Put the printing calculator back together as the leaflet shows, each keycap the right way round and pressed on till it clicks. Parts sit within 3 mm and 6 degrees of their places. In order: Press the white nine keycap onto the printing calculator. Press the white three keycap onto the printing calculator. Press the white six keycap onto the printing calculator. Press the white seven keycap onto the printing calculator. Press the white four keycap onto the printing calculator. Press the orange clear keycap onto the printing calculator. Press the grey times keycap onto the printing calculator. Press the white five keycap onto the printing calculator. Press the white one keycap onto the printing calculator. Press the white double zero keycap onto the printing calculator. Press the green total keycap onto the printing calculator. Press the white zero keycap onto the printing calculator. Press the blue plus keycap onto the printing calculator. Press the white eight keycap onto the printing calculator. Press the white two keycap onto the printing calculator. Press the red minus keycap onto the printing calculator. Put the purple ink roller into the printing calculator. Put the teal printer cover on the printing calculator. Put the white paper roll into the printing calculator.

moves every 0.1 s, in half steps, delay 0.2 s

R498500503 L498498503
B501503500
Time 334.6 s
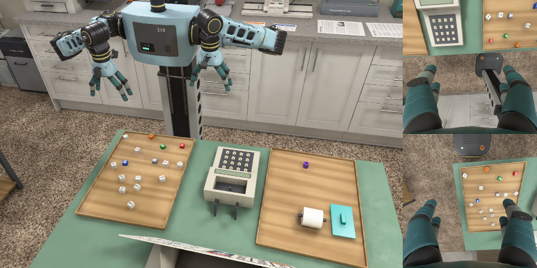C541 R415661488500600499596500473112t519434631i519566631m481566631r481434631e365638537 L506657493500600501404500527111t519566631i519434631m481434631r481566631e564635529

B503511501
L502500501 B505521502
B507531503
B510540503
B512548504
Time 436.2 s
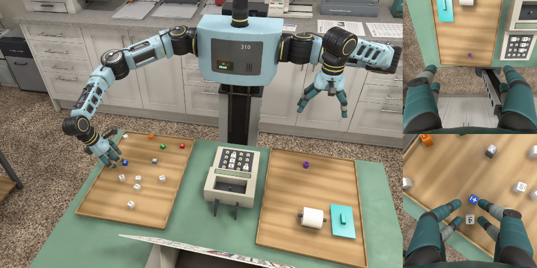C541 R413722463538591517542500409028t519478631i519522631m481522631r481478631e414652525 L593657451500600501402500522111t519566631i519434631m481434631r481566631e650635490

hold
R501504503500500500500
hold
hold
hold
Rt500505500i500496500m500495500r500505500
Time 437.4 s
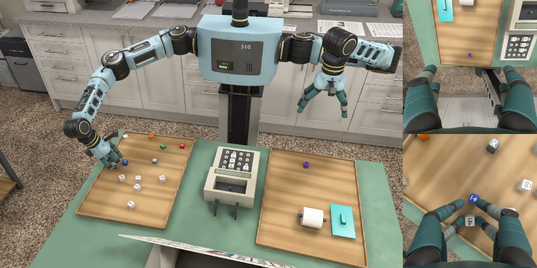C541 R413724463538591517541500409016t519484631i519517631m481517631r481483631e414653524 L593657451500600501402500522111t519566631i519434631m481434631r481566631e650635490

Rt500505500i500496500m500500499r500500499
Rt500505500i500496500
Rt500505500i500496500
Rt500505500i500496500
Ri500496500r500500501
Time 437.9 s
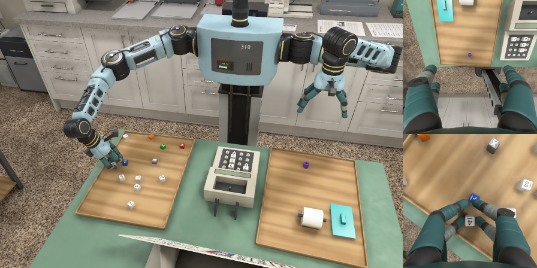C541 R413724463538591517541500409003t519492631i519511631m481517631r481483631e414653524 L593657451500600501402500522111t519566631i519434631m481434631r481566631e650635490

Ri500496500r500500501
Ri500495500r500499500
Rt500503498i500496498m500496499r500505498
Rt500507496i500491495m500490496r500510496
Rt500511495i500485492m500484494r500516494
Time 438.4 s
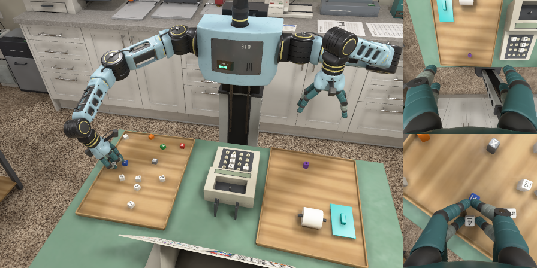C541 R412724463538591517541500409000t519495632i519508632m481517631r481483631e414653524 L593657451500600501402500522111t519566631i519434631m481434631r481566631e650635490

Rt500511495i500485492m500484494r500516494
Rt500510495r500515494
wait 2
R502494501
R502488501
R502476501
R502464501
R503448502500496500500
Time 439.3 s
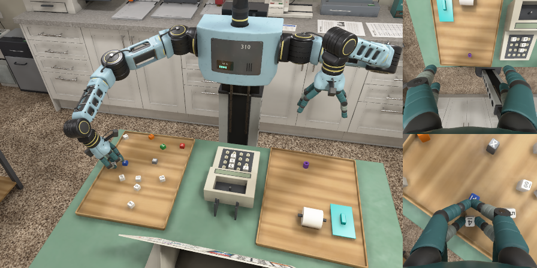C541 R413723463538591517541500409000t519497630i519507631m481515630r481485630e414653525 L593657451500600501402500522111t519566631i519434631m481434631r481566631e650635490

R505436503500490500500
R520428502500484500500
R542428504500480500500
R575446503500476500500
R602468501500474500500e501488494
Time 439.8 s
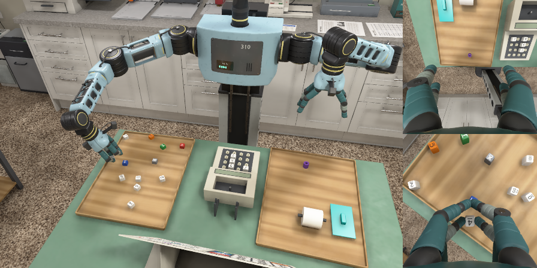C541 R414712463537591518546499411000t519497630i519507631m481515630r481485630e413649527 L593657451500600501402500522111t519566631i519434631m481434631r481566631e650635490

R622484499501474498500e506494483
R630494497501474498500e511498474
R635496497501474498500e515502467
R636494495501474498500
R637494493501474498500
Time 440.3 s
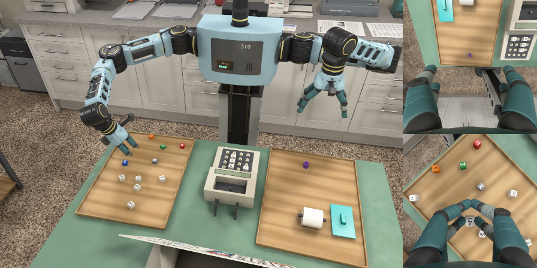C541 R436706463532591525561500421000t519497630i519507631m481515630r481485630e413647524 L593657451500600501402500522111t519566631i519434631m481434631r481566631e650635490

R637496493501474498500
R635498497501474498500
R633498500499474497500e541504439
R630498501499474497500
R629496503498474499500
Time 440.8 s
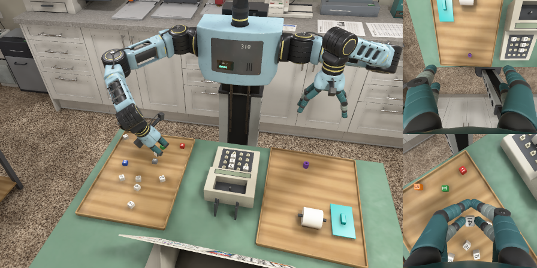C541 R463705461527591531575500434000t519497630i519507631m481515630r481485630e420648513 L593657451500600501402500522111t519566631i519434631m481434631r481566631e650635490

R630496501500476500500
R632498502500476500500
R633498500499474497500e582504430
R634496499499474497500e588500434
R632494498499474497500
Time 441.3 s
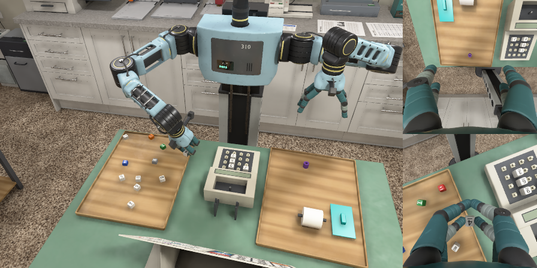C541 R490705461521591536586501448000t519497630i519507631m481515630r481485630e433650500 L593657451500600501402500522111t519566631i519434631m481434631r481566631e650635490

R631492499498474499500
R629492498498474499500
R627494499498476499500
R619500499498476499500
R609506498498478499500e613500475
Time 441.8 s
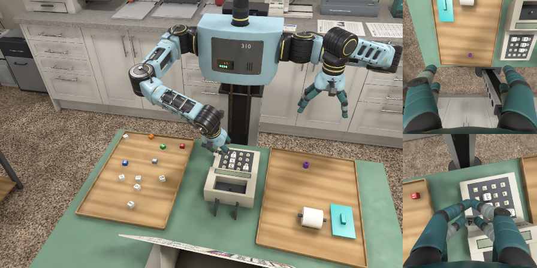C541 R517704459514591539594500466000t519497630i519507631m481515630r481485630e454650488 L594657451500600501402500522111t519566631i519434631m481434631r481566631e650635491

R587524499498482499500e598506484
R565540497498488499500
R540548499
R524546498
R512536500
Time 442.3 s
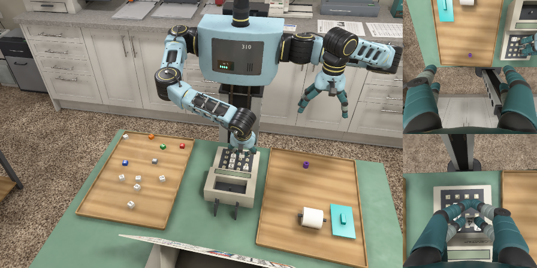C541 R537708459509591541598501479000t519497630i519507631m481515630r481485630e473652484 L594657451500600501402500522111t519566631i519434631m481434631r481566631e650635490

R506524501
hold
hold
hold
hold
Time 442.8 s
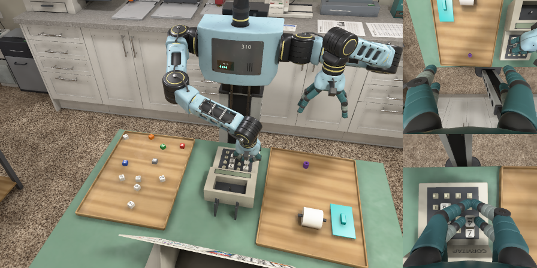C541 R539714458509591541598500479000t519497630i519507631m481515630r481485630e476654485 L593657451500600501402500522111t519566631i519434631m481434631r481566631e650635490

hold
hold
hold
R496500502
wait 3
R495500504
hold
R495502504
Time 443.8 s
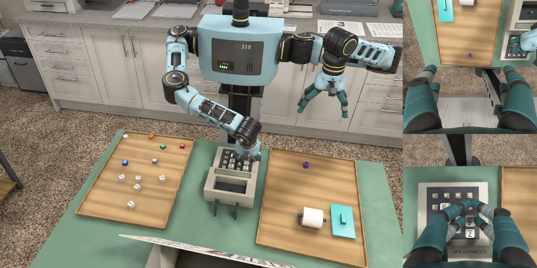C541 R539714458509591541598500479000t519497630i519507631m481515630r481485630e475654485 L593657451500600501402500522111t519566631i519434631m481434631r481566631e650635490

R496506502
R498508503
R498510503
R498510503
R498510503
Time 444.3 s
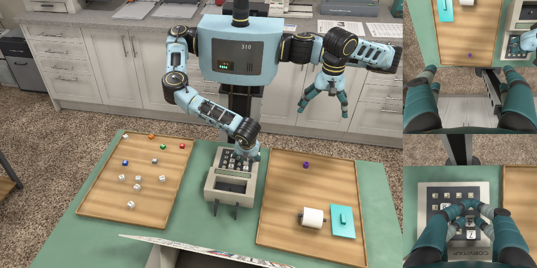C541 R538716458509591541598500479000t519497630i519507631m481515630r481485630e475655485 L593657451500600501402500522111t519566631i519434631m481434631r481566631e650635490

R499508502
R499508502
R499510502
R499510502
R499510502
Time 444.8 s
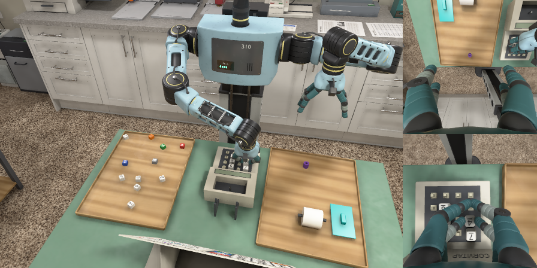C541 R538717458509591541598500479000t519497630i519507631m481515630r481484630e476656485 L593657452500600501402500522111t519566631i519434631m481434631r481566631e650635490

hold
hold
Rm500487495
hold
hold
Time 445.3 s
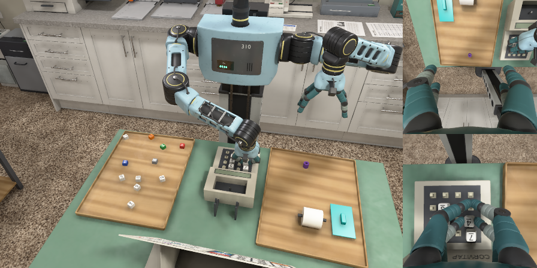C541 R538717458509591540598500479000t519497630i519507631m481513630r481484631e476656485 L593657452500600501402500522111t519566631i519434631m481434631r481566631e650635490

hold
R498502503
R498498503
R499492502
R499486502
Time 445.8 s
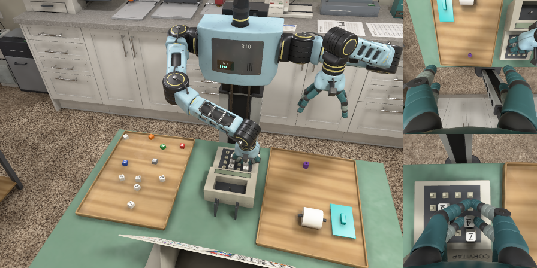C541 R538717458509591540598500479000t519497630i519507631m481513630r481483631e476656485 L593657451500600501402500522111t519566631i519434631m481434631r481566631e650635490

R501484503
R501484503
hold
hold
hold
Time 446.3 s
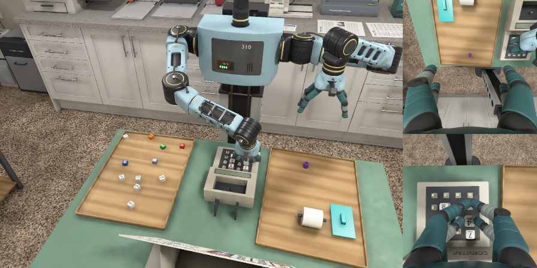C541 R539715458509591541598500479000t519497630i519507631m481514630r481484631e475655485 L593657451500600501402500522111t519566631i519434631m481434631r481566631e650635490

R498498503
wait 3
R498500503500498500500
R499502502500496500500
hold
R498504503
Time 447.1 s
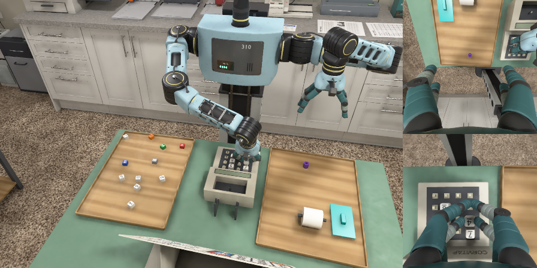C541 R539715458508591541598500480000t519497630i519507631m481514630r481484631e476655485 L593657451500600501402500522111t519566631i519434631m481434631r481566631e650635490

R498502503498498499500
hold
hold
hold
hold
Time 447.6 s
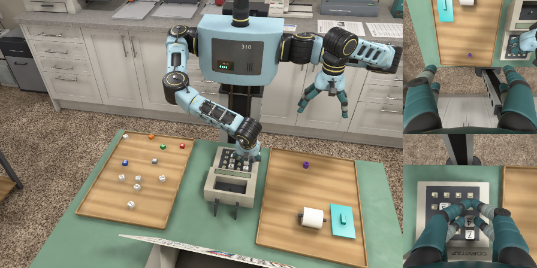C541 R539715458508591541598500481000t519497630i519507631m481514630r481484631e476655485 L593657451500600501402500522111t519566631i519434631m481434631r481566631e650635490

hold
R499500502
R499500502500498500500
R499502502
R499504502
R499504502500500500500
R498504503
R498504503
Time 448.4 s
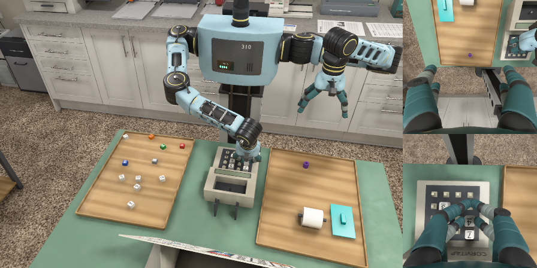C541 R539716458508591541598500482000t519497630i519507631m481514630r481484631e477655485 L593657451500600501402500522111t519566631i519434631m481434631r481566631e650635490

hold
hold
hold
hold
hold
R499502502
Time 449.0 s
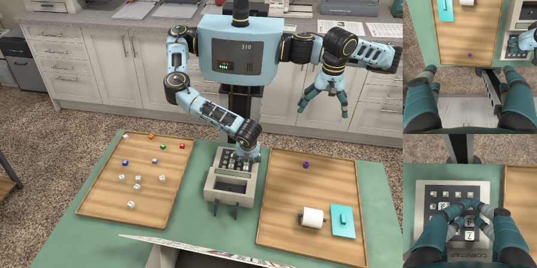C541 R539717458508591541598500482000t519497630i519507631m481514630r481484631e476656485 L593657451500600501402500522111t519566631i519434631m481434631r481566631e650635490

R501504503
R501508503
R501508503
hold
R499506502
hold
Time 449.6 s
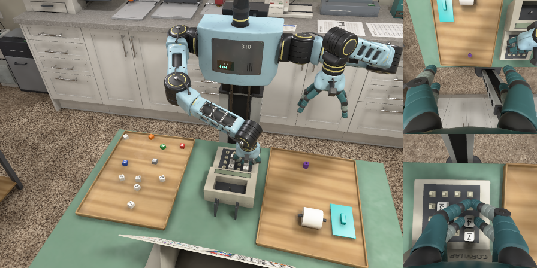C541 R539718458508591541598500482000t519497630i519507631m481514630r481484631e477656485 L593657451500600501402500522111t519566631i519434631m481434631r481566631e650635490

hold
hold
hold
R499500502t500507497i500489495m500490497r500512496
R499496502t500505498i500491496m500493498r500510497
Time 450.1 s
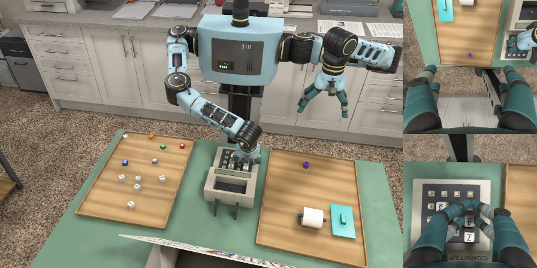C541 R539718458508591541598500482000t519497630i519507631m481514630r481484630e477657485 L593657451500600501402500522111t519566631i519434631m481434631r481566631e650635490

R499492502t500504498i500493497m500494498r500508498
R498490503t500504498i500494497m500495498r500506498
R498488503t500503499i500495498m500496499r500505499
R498488503i500496498m500497499e501488498
R499488502m500497499r500504499e502488497
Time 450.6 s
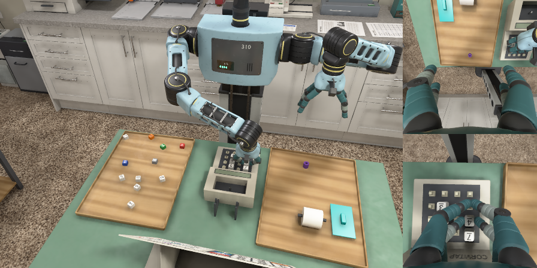C541 R539717458508591541598500482000t519496631i519508631m481515631r481483631e477656485 L593657451500600501402500522111t519566631i519434631m481434631r481566631e650635490

R498488503t500502499m500498499
Rt500502499i500496499
Rr500503499
R499498502
hold
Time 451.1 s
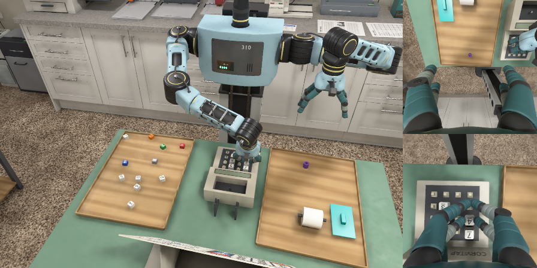C541 R539715458508591541598500482000t519496631i519509631m481514630r481485631e476654485 L593657451500600501402500522111t519566631i519434631m481434631r481566631e649636490

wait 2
R498494503t500501499i500497498
R498486503t500496500i500501499m500500501r500501500
R497472505500502500500t500486500i500510500m500506501r500495500
R491462507500504500500t500485500i500512500m500508501r500493501
R475458515500508500500
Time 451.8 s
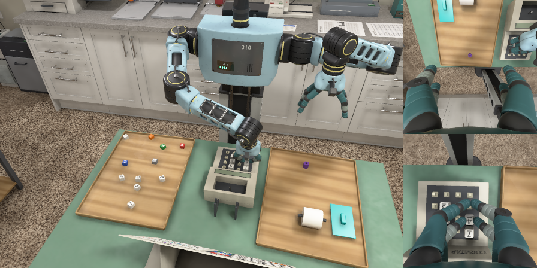C541 R539714458508591541598500482004t519491631i519511631m481514630r481485630e476654484 L594657451500600501402500522111t519566631i519434631m481434631r481566631e649636490

R455460524500512500500i500506500
R431472538500516500500t500498500
R409486546501518498500
R395496554503520499500e374498534
R389500557503520499500e372496547
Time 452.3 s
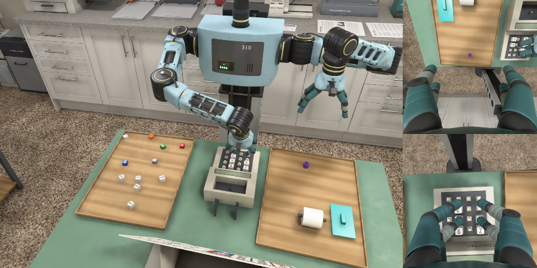C541 R529707463511591539596500473026t519479631i519521631m481521631r481479631e461652486 L593657451500600501402500522111t519566631i519434631m481434631r481566631e649636490

R385500559502520501500
R384500561502520501500
R384502561502520501500
R384504561503520499500
R384504561503520499500
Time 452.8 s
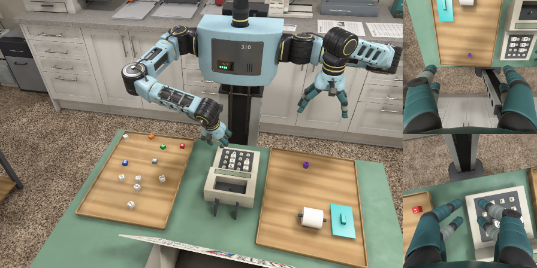C541 R507707474517591537591499459026t519479631i519521631m481521631r481479631e435651498 L593657451500600501402499522111t519566631i519434631m481434631r481566631e650636490

R384504561503518502500e409488602
R384504561503518502500e420484606
R384504557502520501500
R386504558502520501500
R386504558502520501500
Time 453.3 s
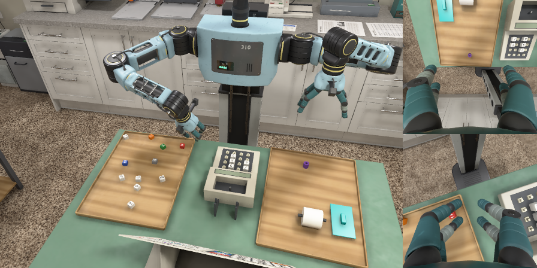C541 R483708486523591534585499447026t519479631i519521631m481521631r481479631e416649520 L593657451500600501402500522111t519566631i519434631m481434631r481566631e650636490

R384502561502518501500
R383502563502518501500
R387506560502520501500
R394514556502520501500
R407524547502520501500
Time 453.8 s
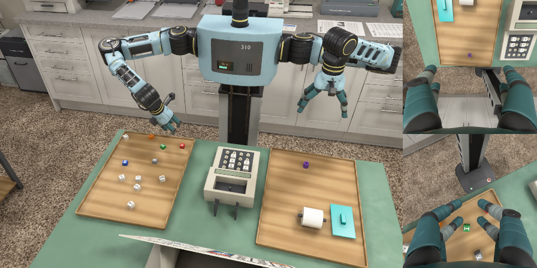C541 R460709498528591531576498436026t519479631i519521631m481521631r481479631e408646546 L593657451500600501402500522111t519566631i519434631m481434631r481566631e650636490

R421534539502518501500
R441538528502516501500
R459538522501514503500
R475530515
R485522510
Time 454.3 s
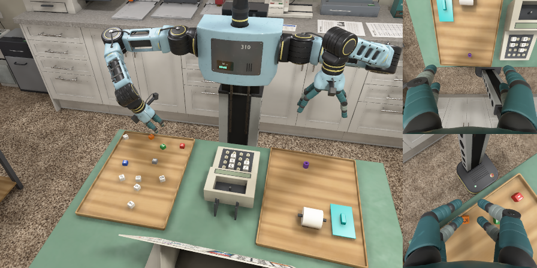C541 R445715505532591528568499426026t519479631i519521631m481521631r481479631e408645560 L593657451500600501402500522111t519566631i519434631m481434631r481566631e649636490

R491512507
hold
hold
hold
R502500501
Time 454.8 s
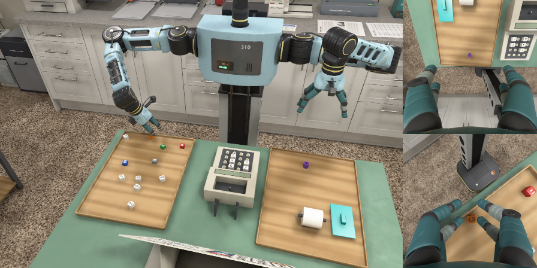C541 R443718506531591527566500425026t519479631i519521631m481521631r481479631e408644562 L593657451500600501402500522111t519566631i519434631m481434631r481566631e649636490

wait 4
R503500502
hold
hold
hold
R502502501494496506500i500499500m500499500r500502500
R501508498488492512500t500504499i500494498m500494498r500507498
R502514497483488518500t500500501i500499500m500499500r500501500
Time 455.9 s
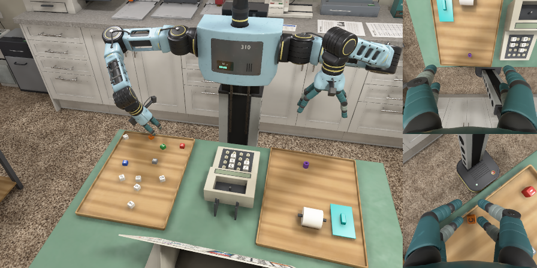C541 R443718506531591527566500425026t519479631i519521631m481521631r481479631e408645562 L593657451500600501402500522111t519566631i519434631m481434631r481566631e649636490

R500518496481486519500t500504499i500494498m500494498r500506498
R502522497483488518500t500499501i500502501m500501501r500497501
R500522500488490512500i500502501
R500520500
R499516502496498502500
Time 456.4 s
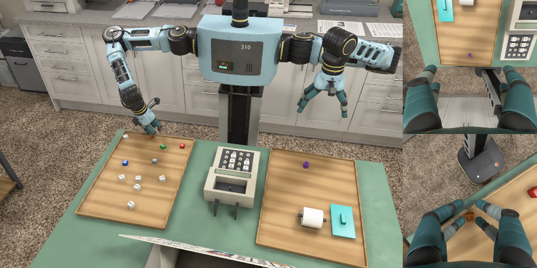C541 R443722505518596519572500431021t519481631i519518630m481518630r481483631e408645562 L593657451500600501402500522111t519566631i519434631m481434631r481566631e649636490

hold
R501506503
hold
Rr500497501
Rt500506499i500495500m500495500r500504500
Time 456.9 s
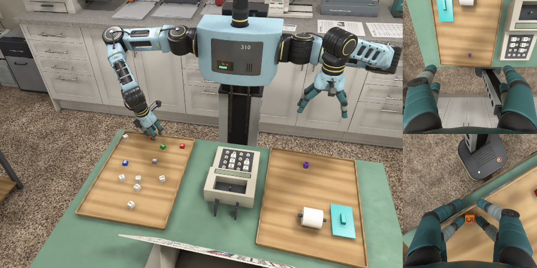C541 R443724504516597517573500432023t519480632i519520631m481519631r481482631e408645562 L593657451500600501402500522111t519566631i519434631m481434631r481566631e649636490

hold
Rt500506500i500495500m500495500r500505500
Rt500505500i500495500m500500499r500499500
Rt500505500i500495500m500500499r500499500
Rt500505500i500495500
Rt500505500i500495500
